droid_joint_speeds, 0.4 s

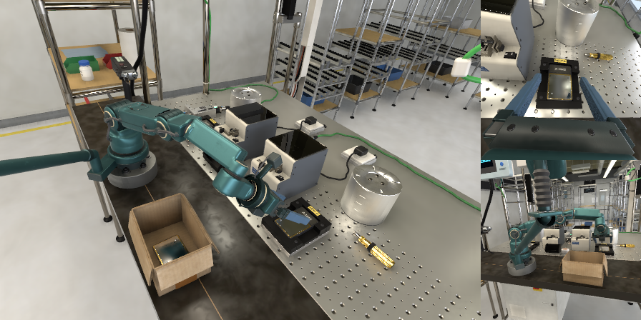R joints 29 68 29 51 67 93, 489 -112 89, 62 47 -63, 66 -75 9, 80. Camera 418 -604 578, -11 80 -60, 98 19 8

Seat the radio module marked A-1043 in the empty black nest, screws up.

[0.11, -0.64, 0.70, 0.03, 0.05, -0.13, 0.00]
